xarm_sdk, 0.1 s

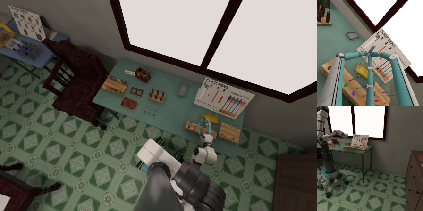R 455 -68 1008, 80 48 -35, 57 -80 20, 5, tips 0 -16 199, 5 3 199, -4 2 200. Base. Head 39 69. Camera 13 30 2039, 28 23 -93, 63 -78 0
arm.set_servo_cartesian([455.0, -68.4, 1008.4, 150.1, -66.0, 63.0])
arm.set_gripper_position(22)
arm.move_thumb(0.0, -16.0, 199.0)
arm.move_index(5.0, 2.8, 198.7)
arm.move_middle(-3.7, 2.2, 199.5)
base.move(0.0, 0.0, 0.0)
head.move(39.1, 68.8)

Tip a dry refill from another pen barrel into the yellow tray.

arm.set_servo_cartesian([476.2, -76.5, 1010.1, 153.1, -54.6, 64.9])
arm.set_gripper_position(0)
arm.move_thumb(0.0, -10.7, 197.6)
arm.move_index(-0.4, -0.2, 196.7)
arm.move_middle(2.1, -3.4, 196.5)
base.move(0.0, 0.1, 0.0)
